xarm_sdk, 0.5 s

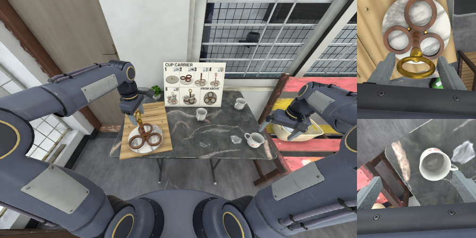R 372 -455 436, 0 0 -100, 42 91 0, 110. L 434 189 483, 0 0 -100, -98 22 0, 65. Base. Head 0 48. Camera 51 -1 897, 67 0 -75, 0 -100 0
right.set_servo_cartesian([372.4, -454.8, 436.4, -180.0, -0.1, 155.4])
right.set_gripper_position(850)
left.set_servo_cartesian([434.2, 189.5, 482.7, 180.0, 0.0, -102.6])
left.set_gripper_position(501)
base.move(0.0, 0.0, 0.0)
head.move(-0.1, 48.1)

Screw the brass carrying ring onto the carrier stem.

right.set_servo_cartesian([372.3, -454.8, 436.4, -180.0, -0.1, 155.4])
left.set_servo_cartesian([434.0, 189.4, 482.6, 180.1, 0.1, -102.2])
left.set_gripper_position(201)
base.move(0.0, 0.1, 0.0)
head.move(0.0, 48.1)
